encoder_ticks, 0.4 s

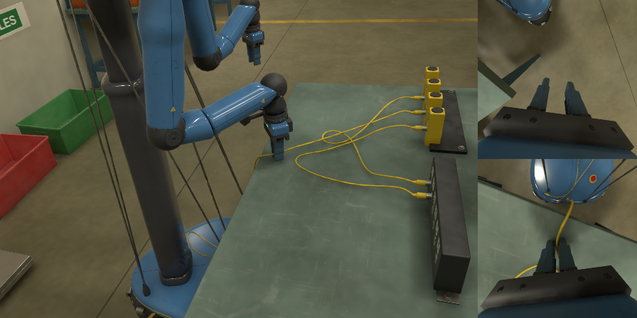R joints -28 -18 118 0 -99 18, 294 -100 815, 0 1 -100, -19 98 1, 13. L joints 56 0 113 0 -113 -32, 275 505 885, 0 1 -100, -41 91 1, 32. Torso joints 714. Base. Camera 201 -1176 1530, -2 83 -55, 99 -5 -10
1728,1842,3387,2051,918,2247,13,2684,2053,3335,2046,764,1684,32,714,0,0,2048

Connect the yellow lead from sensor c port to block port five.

1915,1799,3416,2047,931,2003,12,2684,2053,3335,2046,764,1684,32,714,0,0,2048
